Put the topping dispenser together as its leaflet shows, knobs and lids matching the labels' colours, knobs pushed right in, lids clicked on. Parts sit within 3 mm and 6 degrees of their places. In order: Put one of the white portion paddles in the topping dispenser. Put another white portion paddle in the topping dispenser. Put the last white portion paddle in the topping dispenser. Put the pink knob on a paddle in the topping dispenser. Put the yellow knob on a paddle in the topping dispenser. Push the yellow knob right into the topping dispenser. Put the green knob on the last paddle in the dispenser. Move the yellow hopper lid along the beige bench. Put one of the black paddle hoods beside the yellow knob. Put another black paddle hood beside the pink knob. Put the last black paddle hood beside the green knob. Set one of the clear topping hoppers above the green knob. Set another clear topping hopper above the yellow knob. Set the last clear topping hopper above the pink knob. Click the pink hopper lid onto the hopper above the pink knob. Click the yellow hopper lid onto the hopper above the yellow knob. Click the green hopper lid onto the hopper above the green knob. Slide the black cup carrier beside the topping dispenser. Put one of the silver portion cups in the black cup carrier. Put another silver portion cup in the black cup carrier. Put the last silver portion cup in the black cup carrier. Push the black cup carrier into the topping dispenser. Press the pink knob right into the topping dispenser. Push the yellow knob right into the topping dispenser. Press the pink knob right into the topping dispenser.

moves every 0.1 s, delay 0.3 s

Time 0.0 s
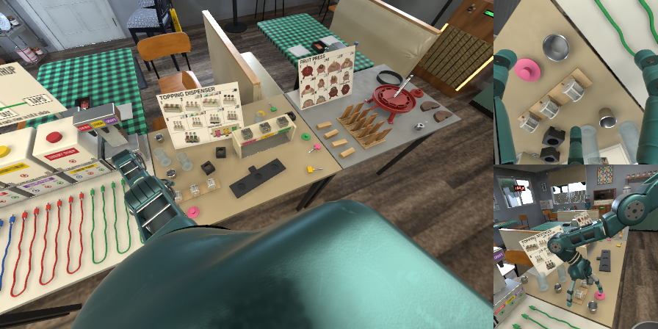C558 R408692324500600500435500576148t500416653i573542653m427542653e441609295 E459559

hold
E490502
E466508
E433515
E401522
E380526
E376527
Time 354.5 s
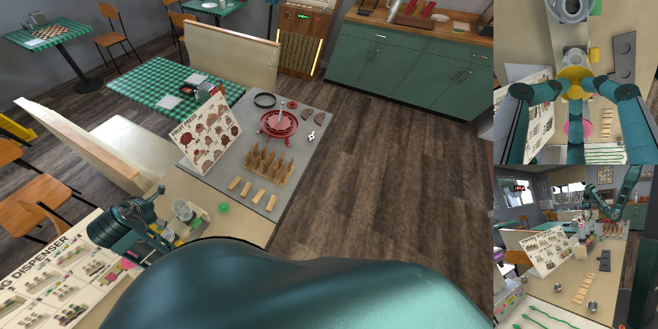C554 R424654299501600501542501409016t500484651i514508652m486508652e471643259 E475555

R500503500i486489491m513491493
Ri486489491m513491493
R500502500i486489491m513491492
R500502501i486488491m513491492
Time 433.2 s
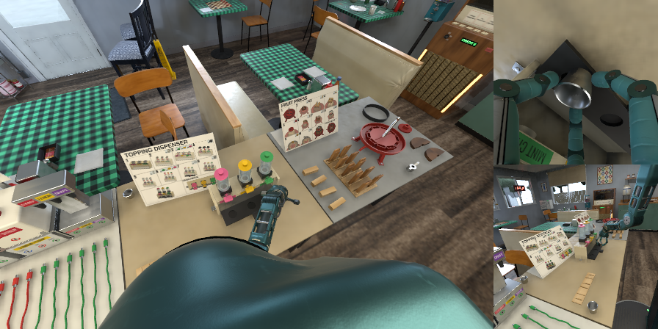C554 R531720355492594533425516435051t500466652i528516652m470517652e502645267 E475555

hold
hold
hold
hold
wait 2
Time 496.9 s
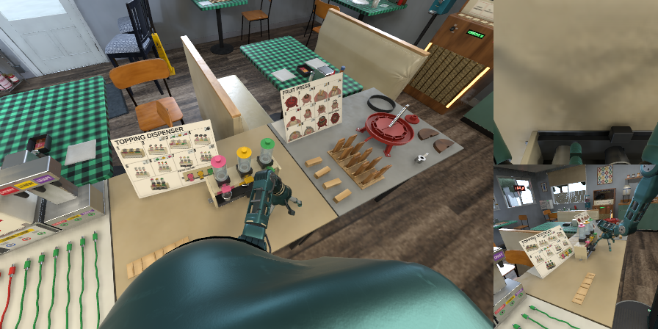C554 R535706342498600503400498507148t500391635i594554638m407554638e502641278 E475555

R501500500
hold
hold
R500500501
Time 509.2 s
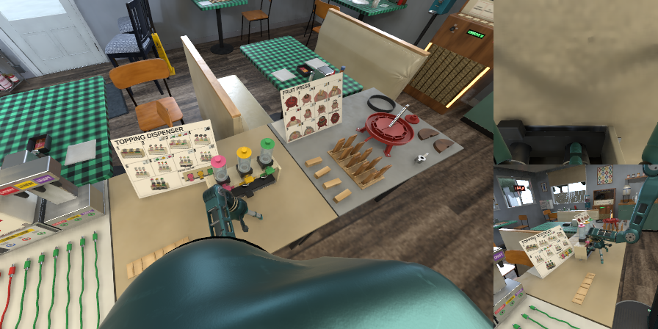C554 R488708326498600505400498507148t500391635i594554638m407554638e490646262 E475555

R502499499
R504498497
R505497494
R506496493499500500500
R509496495
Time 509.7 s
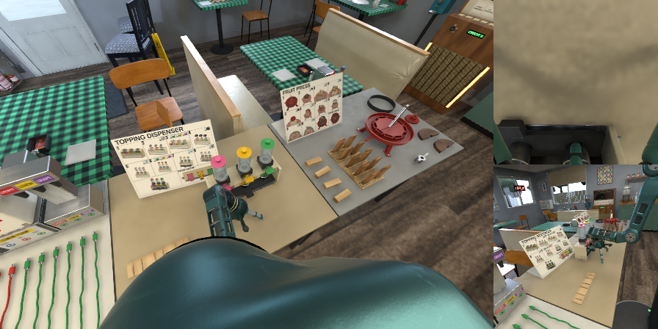C554 R488708326498600505400498507148t500391635i594554638m407554638e490646262 E475555

R512497498
R517497503500500499500
R521497508
R523498510499500499500
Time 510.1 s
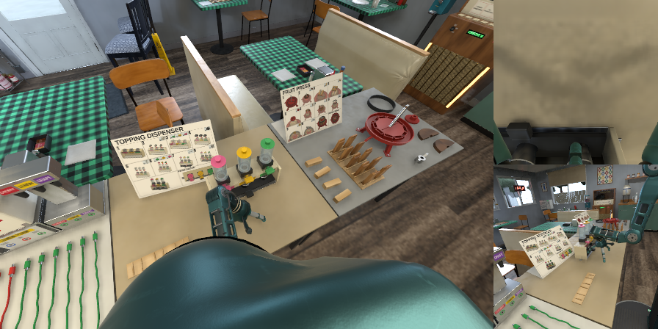C554 R492706324498600504400498507148t500391635i594554638m407554638e491646259 E475555

R522499510
R518499510
R514499510
R513501510
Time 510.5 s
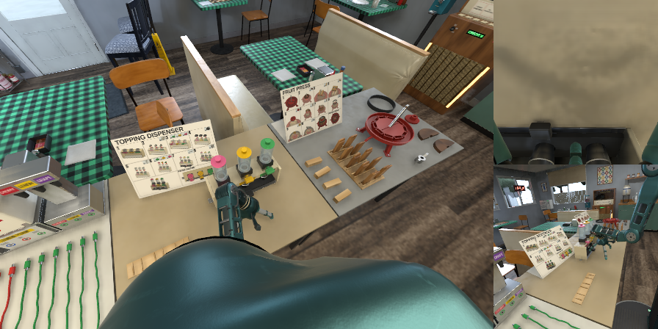C554 R501705327499600503400499507148t500391635i594554638m407554638e492646261 E475555

R513501510
R510501509
R507502507
R503502505
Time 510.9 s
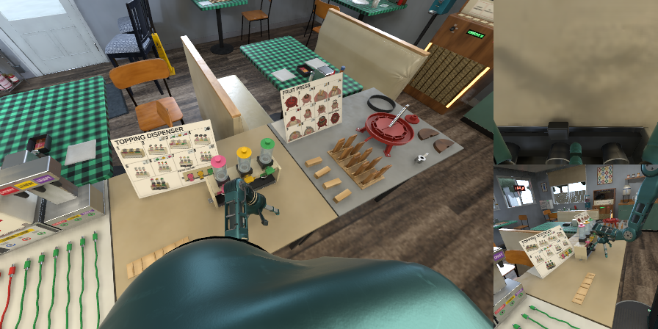C554 R507705331499600503400499507148t500391635i594554638m407554638e493646265 E475555

R500502503
R499502503
R499501503
R500500502499500500500
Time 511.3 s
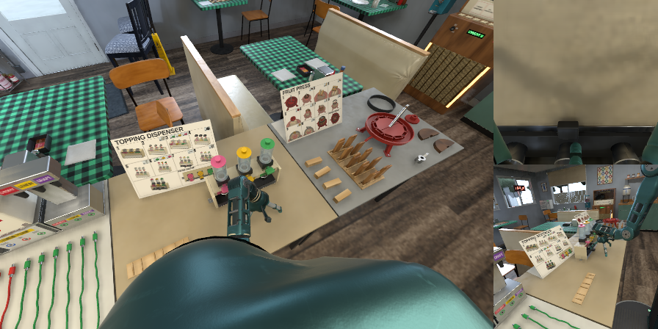C554 R509706334499600503400499507148t500391635i594554638m407554638e494645268 E475555

hold
R500500500500500500500
hold
hold
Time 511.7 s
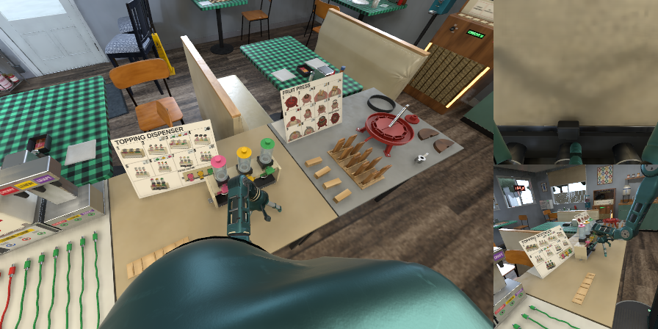C554 R509707335499600502400499507148t500391635i594554638m407554638e494644269 E475555

hold
R500501501
R500502502
R499502503
R500502502
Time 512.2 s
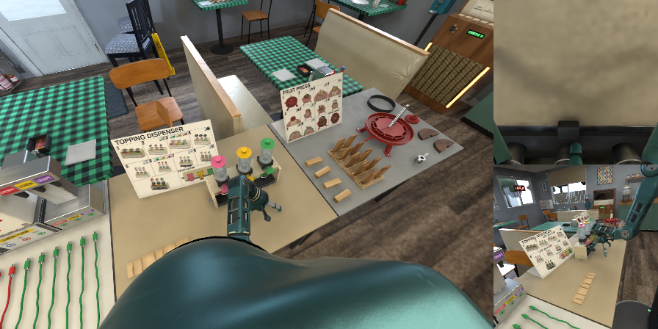C554 R509707335499600502400499507148t500391635i594554638m407554638e494644269 E475555

hold
R501501500
R501501500
hold
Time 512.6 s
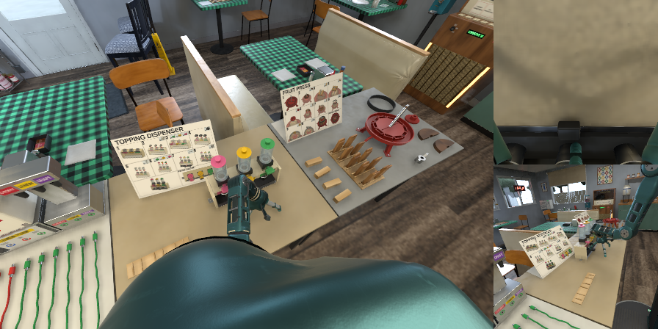C554 R509708336499600502400499507148t500391635i594554638m407554638e494644270 E475555

R500501499
hold
R500500498
hold
R500500499
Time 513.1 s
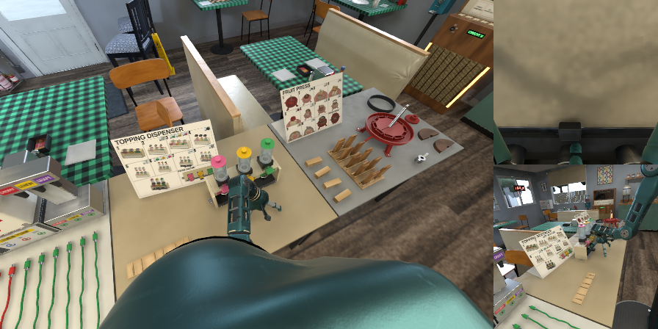C554 R510708336499600502400499507148t500391635i594554638m407554638e494644270 E475555

R500500499
hold
R500500499
R500500499m498501499
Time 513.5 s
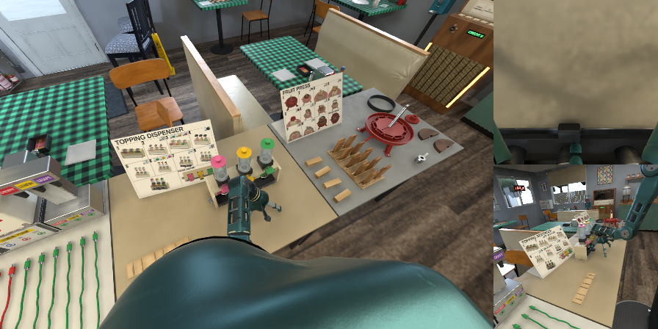C554 R510708335499600502400499507148t500391635i594554638m407554638e494644270 E475555

hold
hold
hold
hold
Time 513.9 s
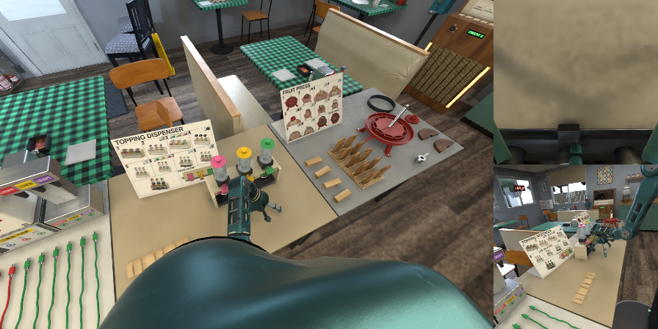C554 R510708335499600502400499507148t500391635i594554638m406555637e494644269 E475555

hold
R500499499
hold
R500500499
R499500499
R500500498
hold
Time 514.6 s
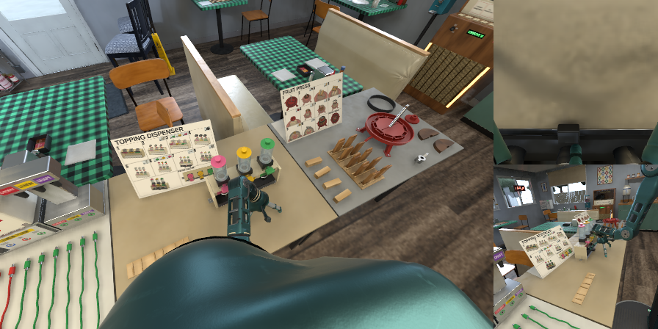C554 R510708335499600502400499507148t500391635i594554638m405555637e494644269 E475555

hold
R500500499
hold
R500500499
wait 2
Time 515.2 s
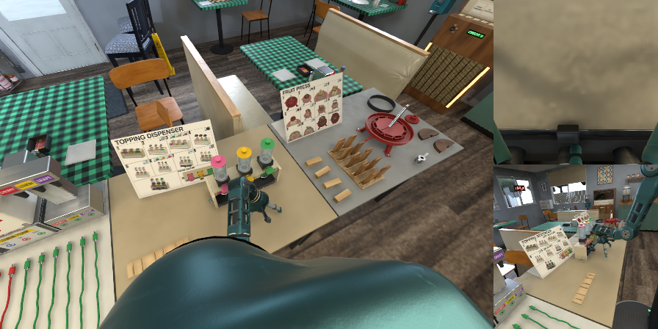C554 R510708334499600502400499507148t500391635i594554638m405555637e494645268 E475555

hold
R500501500m501499501
hold
R500501500
R500502500
Rm502499501
hold
R500500499
